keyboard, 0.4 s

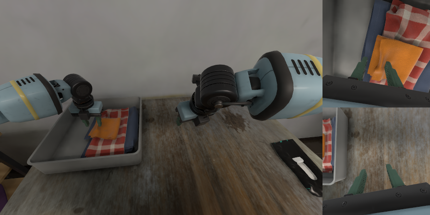R 92 325 313, -13 90 41, 95 0 30, 50. L -317 430 394, -11 99 6, 99 10 11, 45. Base. Head 0 40. Camera 1266, 0 64 76, 100 0 0

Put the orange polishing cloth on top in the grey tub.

L> r9 s1 z5
